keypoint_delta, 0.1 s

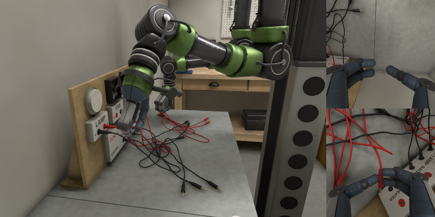R -13 371 1006, -32 90 -28, -57 -42 -70, 4, tips 0 -11 127, 12 10 130, -12 10 130. L -77 208 437, -22 97 4, -18 0 -98, 20, tips 0 19 129, 12 -18 130, -12 -18 130. Base. Camera 1252, -1 33 95, 100 2 0

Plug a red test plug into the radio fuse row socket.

R479502490488467429504461435t500508496i500494497m500493496 L499500500t500500500i500499500m500499500
